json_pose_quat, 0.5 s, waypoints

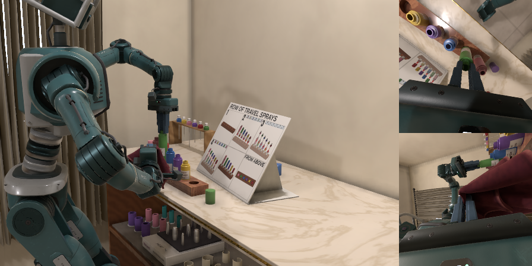R 284 -61 171, 14 95 27, 5 26 -96, 5. L 362 209 177, -1 -3 -100, -66 75 -2, 15. Base. Camera 142 -1433 497, 21 96 -20, 98 -21 0
{"right": {"position": [0.284, -0.061, 0.171], "rotation": [0.793, -0.605, 0.041, -0.064], "gripper": 0.005}, "left": {"position": [0.362, 0.209, 0.177], "rotation": [0.012, 0.355, -0.935, 0.014], "gripper": 0.015}, "base": [0.000, 0.000, 0.000]}

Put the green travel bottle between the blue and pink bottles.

{"right": {"rotation": [0.793, -0.604, 0.041, -0.063], "gripper": 0.000}, "left": {"position": [0.364, 0.212, 0.143], "gripper": 0.000}}
